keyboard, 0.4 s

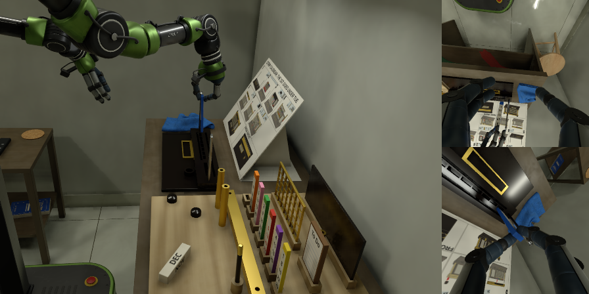R -21 450 1164, -17 91 38, -80 -36 48, 13, tips 0 -6 144, 12 10 146, -12 37 146. L -350 464 1174, 47 88 6, -14 1 99, 67, tips 0 42 146, 12 -41 147, -12 -42 147. Base. Camera 1423, 4 48 88, 100 -7 0

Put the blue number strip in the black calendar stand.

R> d10 r4 s77 x13 index 0 -9 -5 L> x1
